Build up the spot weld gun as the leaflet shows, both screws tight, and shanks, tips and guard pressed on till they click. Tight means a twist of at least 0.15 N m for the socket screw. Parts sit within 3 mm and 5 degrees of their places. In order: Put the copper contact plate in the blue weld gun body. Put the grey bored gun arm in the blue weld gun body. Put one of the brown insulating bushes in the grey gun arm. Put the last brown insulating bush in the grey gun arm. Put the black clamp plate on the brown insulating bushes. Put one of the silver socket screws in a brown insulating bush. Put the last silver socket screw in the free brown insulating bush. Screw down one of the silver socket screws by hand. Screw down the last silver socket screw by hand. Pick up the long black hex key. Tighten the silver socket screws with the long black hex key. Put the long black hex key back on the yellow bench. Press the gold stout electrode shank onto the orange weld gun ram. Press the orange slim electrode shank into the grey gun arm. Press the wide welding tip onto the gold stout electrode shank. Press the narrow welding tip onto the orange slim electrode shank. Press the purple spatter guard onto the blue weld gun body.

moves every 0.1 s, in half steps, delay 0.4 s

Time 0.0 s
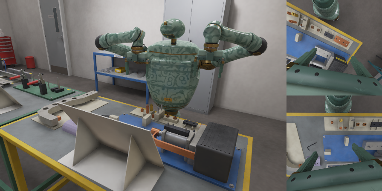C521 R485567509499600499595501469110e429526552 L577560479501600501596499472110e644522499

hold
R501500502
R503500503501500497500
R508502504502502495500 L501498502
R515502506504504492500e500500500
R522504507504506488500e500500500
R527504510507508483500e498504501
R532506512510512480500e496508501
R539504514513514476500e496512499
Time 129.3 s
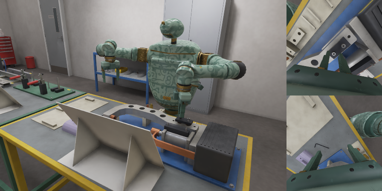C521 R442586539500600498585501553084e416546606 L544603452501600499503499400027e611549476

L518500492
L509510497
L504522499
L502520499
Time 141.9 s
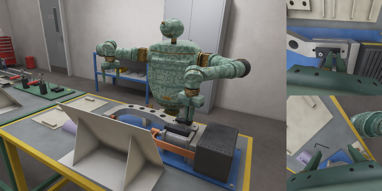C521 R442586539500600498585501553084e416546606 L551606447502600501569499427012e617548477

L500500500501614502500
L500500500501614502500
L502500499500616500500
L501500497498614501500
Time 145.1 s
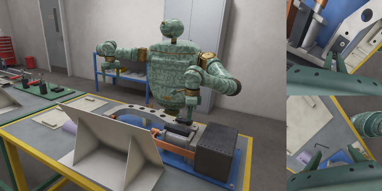C521 R442586539500600498585501553084e416546606 L551607446499600502518499598027e612573479

L500498500498408501500
L500498500500390500500
L500498500500386500500
L500498500500384500500
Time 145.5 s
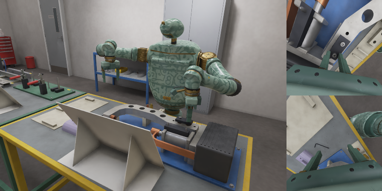C521 R442586538500600498585501553084e416546606 L551607446499600502514498599027e612573479

L501498502500386500500
L501498502500386500500
L501498502498386501500
L500498500498386501500
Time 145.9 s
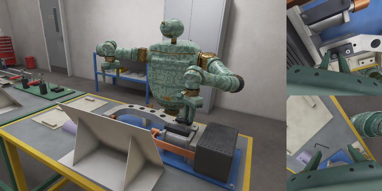C521 R442586538500600498585501553084e416546606 L551607446499600500444499583027e614567478

L502498499500386500500
L502500499500386500500
L501500502500386500500
L499498503500386500500
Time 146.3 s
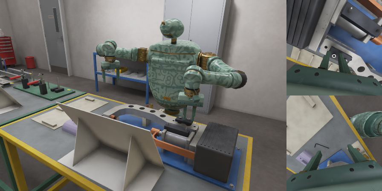C521 R442586538500600498585501553084e416546606 L552607446499600499401499514027e616561477

L499498503501386502500
L500498500501388502500
L500498500500386500500
L501500502500386500500
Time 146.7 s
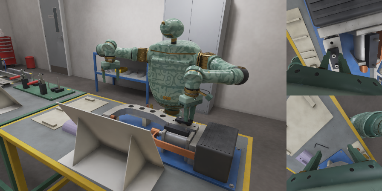C521 R442586538500600498585501553084e416546606 L552607446501600498423499436027e617556477

L501500502500386500500
L503498501500386500500
L502498499500386500500
L501498502500386500500
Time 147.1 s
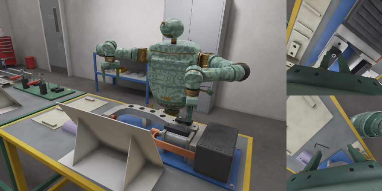C521 R443586538500600498585501553084e416546606 L552607447501600499496499400027e617551477

L501498502500386500500
L501498502501386502500
L500498500501386502500
L500498500500386500500
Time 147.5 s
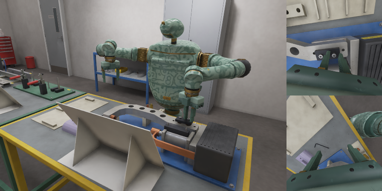C521 R443586538500600498585501553084e416546606 L551607447502600500571499430027e617546477

L501498502500386500500
L501498502500384500500
L501498502500396500500
L500500500500438500500
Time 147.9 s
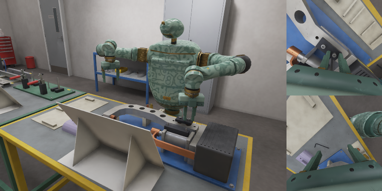C521 R443586538500600498585501553084e416546606 L551607447501600502600499506027e616541478

L502500499500478500500
hold
hold
L501498502500500500474
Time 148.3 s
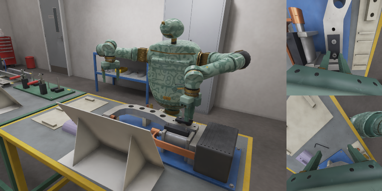C521 R443586538500600498585501553084e416546606 L551606446500600502565499576027e615536478

hold
hold
hold
hold
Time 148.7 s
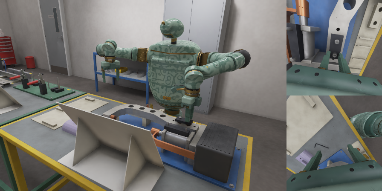C521 R443586538500600498585501553084e416546606 L551607446499600502557499582027e615536478

hold
L498498501500512500500
L498498501500552500500
L498498501499592503500
L500498500501610502500
L501498502500614500500
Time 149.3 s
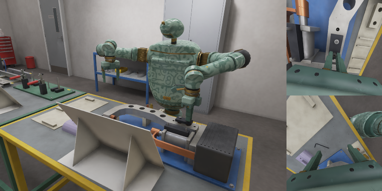C521 R443586538500600498585501553084e416546606 L551607446500600502557499582012e615536478

L501498502500614500500
L501498502500614500500
L501498502500616500500
L501498502500614500500
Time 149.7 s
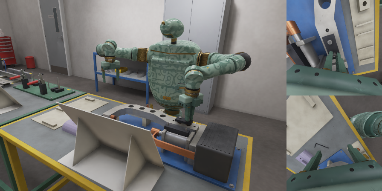C521 R443586538500600498585501553084e416546606 L551607447500600502592499540012e616540478

L501498502500614500500
L501498502500614500500
L501498502500614500500
L501498502500614500500
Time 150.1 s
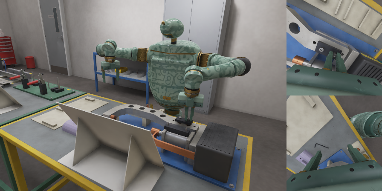C521 R442586538500600498585501553084e416546606 L551607447502600501591499459012e617545477

L501498502500614500500
L500498500500614500500
L500498500500614500500
L500498500500614500500
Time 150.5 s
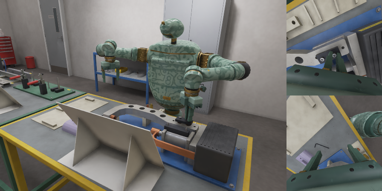C521 R442586538500600498585501553084e416546606 L552607447502600500531499405012e617551477

L499498498500614500500
L499498498500614500500
L501498497498614501500
L501498497498614501500
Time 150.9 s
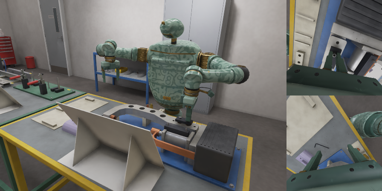C521 R442586539500600498585501553084e416546606 L552607447501600499450499413012e617556477

L499498498498614501500
L499498498499616503500
L499498498501614502500
L499498498500614500500
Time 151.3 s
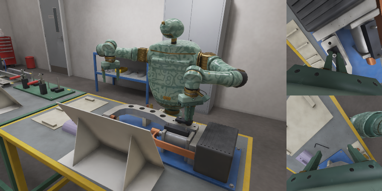C521 R443586539500600498585501553084e416546606 L552607447500600499402500479012e616561477

L499498498498614501500
L497500499499614503500
L497498499499614503500
L497498499498604501500
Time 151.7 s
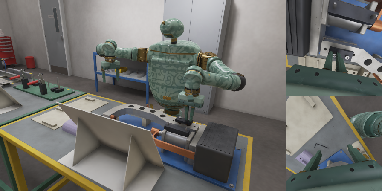C521 R443586539500600498585501553084e416546606 L552607446499600500419499559012e615566478

L497498499498564501500
hold
L497498499500504500500
hold
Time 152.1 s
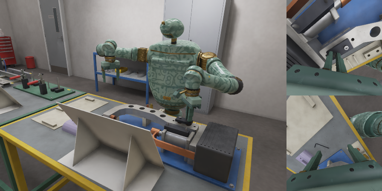C521 R443586539500600498585501553084e416546606 L551607446499600501489499599012e613571478

hold
L500500500500500500500
hold
hold
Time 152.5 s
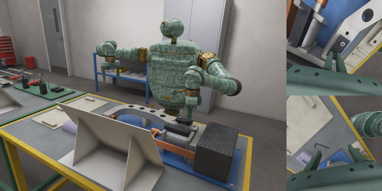C521 R443586539500600498585501553084e416546606 L551607446499600501517499598012e612573479

hold
L500500500500500500500
hold
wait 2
L500500500500498500515
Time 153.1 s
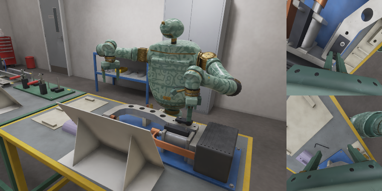C521 R442586539500600498585501553084e416546606 L551607446499600502518499598012e612573479

hold
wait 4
L501500502500498500500
L499498503498464501500
L499498503498418501500
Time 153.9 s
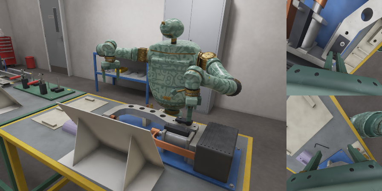C521 R442586539500600498585501553084e416546606 L551607446499600502519499598013e612573479

L500498500501392502500
L500498500501386502500
L500498500500386500500
L501498502500386500500
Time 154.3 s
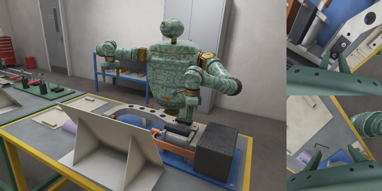C521 R442586538500600498585501553084e416546606 L551607446499600501501499600027e613573479

L503500501500386500500
L502500499500386500500
L500498500500384500500
L500498500500386500500
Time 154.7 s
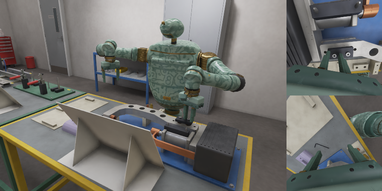C521 R442586538500600498585501553084e416546606 L551607446498600500427499568027e615566478

L501498502500386500500
L500498500500386500500
L500498500500386500500
L501498502500386500500
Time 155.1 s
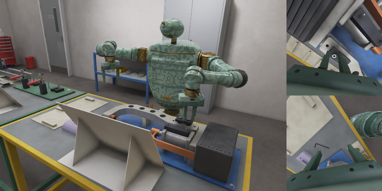C521 R442586538500600498585501553084e416546606 L552607446499600498400499491027e616561477

L501498502500388500500
L501498502500388500500
L501498502500386500500
L501498502500384500500
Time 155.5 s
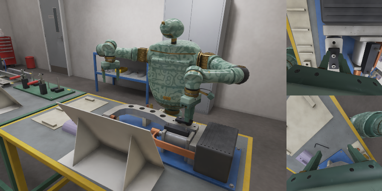C521 R442586538500600498585501553084e416546606 L552607446501600498440499420027e617555477

L501498502500386500500
L500500500500386500500
L500500500501386502500
L501498502501386502500
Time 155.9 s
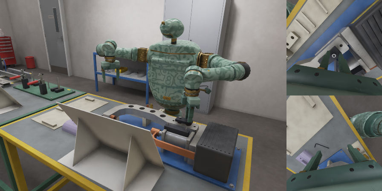C521 R442586538500600498585501553084e416546606 L552607447502600499519499402027e617551477

L503498501500386500500
L501498502500386500500
L500498500500386500500
L501498502500386500500
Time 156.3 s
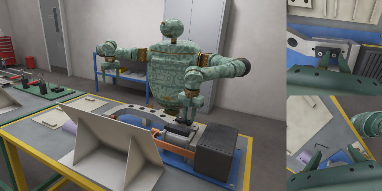C521 R442586538500600498585501553084e416546606 L551607447501600501585499448027e617546477

L501498502500386500500
L501498502500388500500
L500498500500420500500
L500498500500464500500
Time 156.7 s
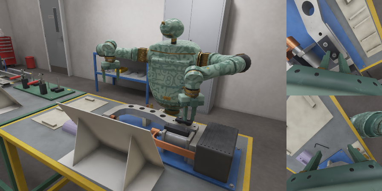C521 R442586538500600498585501553084e416546606 L551607447501600502596499528027e616541478

hold
hold
L501500502500502500473
hold
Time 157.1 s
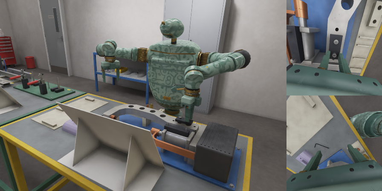C521 R442586538500600498585501553084e416546606 L551607446500600502557499582027e615536478

L498498501
hold
hold
hold
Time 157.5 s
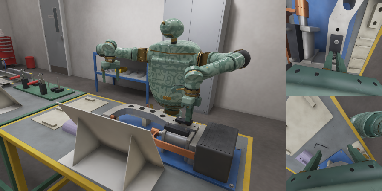C521 R442586538500600498585501553084e416546606 L551607447500600502557499582012e615536478

L500498500499512503500
L500498500501554502500
L500498500500594500500
L500498500500612500500
L498498501500616500500
L498498501500614500500
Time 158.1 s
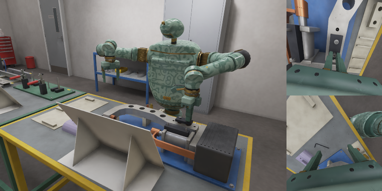C521 R443586538500600498585501553084e416546606 L551607447499600502560499580012e615536478

L500498500501614502500
L501498502501614502500
L501498502498614501500
L501498502498614501500
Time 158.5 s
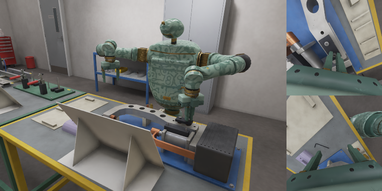C521 R443586538500600498585501553084e416546606 L551607447501600502598499518012e616541477

L500498500500616500500
L501498502500616500500
L501500502500614500500
L501500502500614500500
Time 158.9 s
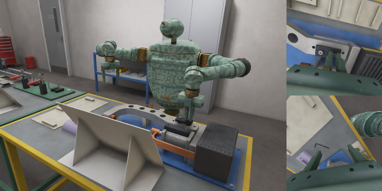C521 R442586538500600498585501553084e416546606 L551607447502600501580499440012e617547477

L501500502500614500500
L500500500500614500500
L500500500500614500500
L500500500498614501500
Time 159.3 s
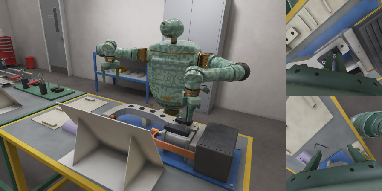C521 R442586538500600498585501553084e416546606 L552607447502600499508499400012e617552477

L500500500498614501500
L500500500500614500500
L502500499500614500500
L500500500500614500500
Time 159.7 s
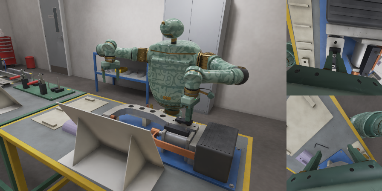C521 R443586539500600498585501553084e416546606 L552607447501600499431500427012e617557477

L499500498498614501500
L499500498501614502500
L499500498501614502500
L499500498499614503500
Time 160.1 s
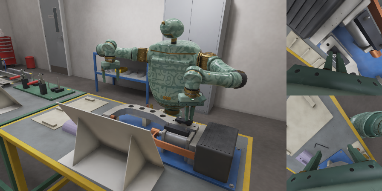C521 R442586538500600498585501553084e416546606 L552607446499600499400499502012e616562477

L499500498498616501500
L499500498498614501500
L499500498498600501500
L500500500498558501500
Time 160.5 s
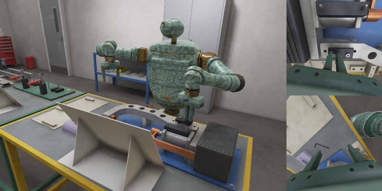C521 R443586539500600498585501553084e416546606 L552607446499600500434499575012e614567478

L500500500500520500500
hold
hold
L500500500500498500515
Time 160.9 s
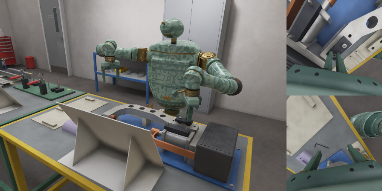C521 R442586539500600498585501553084e416546606 L551607446499600501508499600012e613573479

hold
hold
hold
L500498500500486500500
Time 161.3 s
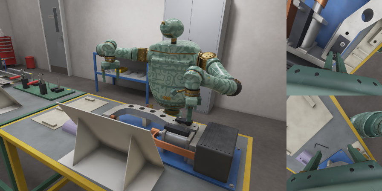C521 R442586539500600498585501553084e416546606 L551607446499600501518499598012e612573479

L500498500500446500500
L500500500500406500500
L501498502498388501500
L501498502498386501500
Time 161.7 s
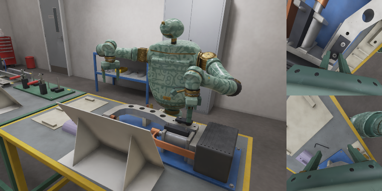C521 R442586538500600498585501553084e416546606 L551607446499600501517499599027e612573479

L499498503501386502500
L500498500501386502500
L500498500500386500500
L500498500500386500500
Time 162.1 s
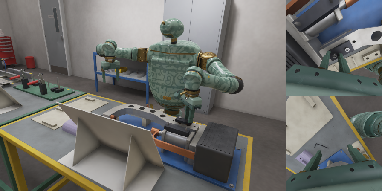C521 R442586538500600498585501553084e416546606 L551607446499600500461499592027e614569478

L500498500500386500500
L502498499500386500500
L503498501500386500500
L501498502500386500500
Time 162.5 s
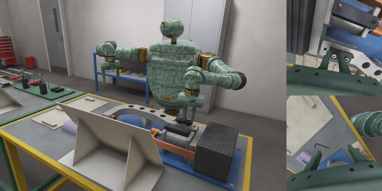C521 R443586538500600498585501553084e416546606 L552607446499600499405499532027e616563477

L499498503500386500500
L499498503500386500500
L501498502501386502500
L501498502501388502500
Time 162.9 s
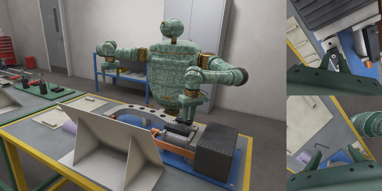C521 R442586538500600498585501553084e416546606 L552607446500600498413499451027e617558477

L501498502500386500500
L501498502500386500500
L500498500500386500500
L502498499500388500500
